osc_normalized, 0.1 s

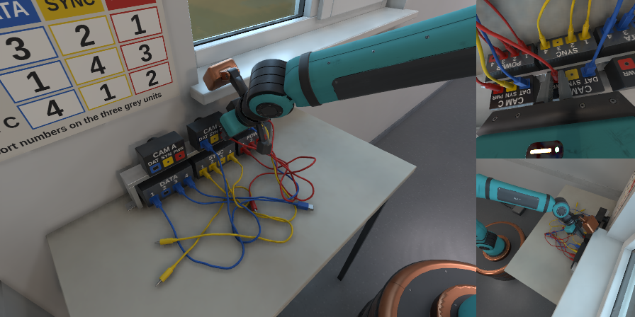R 639 488 120, 60 19 -78, -31 95 0, 12. Camera 131 655 506, 70 -26 -66, -37 -93 -3

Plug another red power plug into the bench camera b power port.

[0.000, -0.002, 0.004, 0.003, 0.005, -0.001, 1.00]
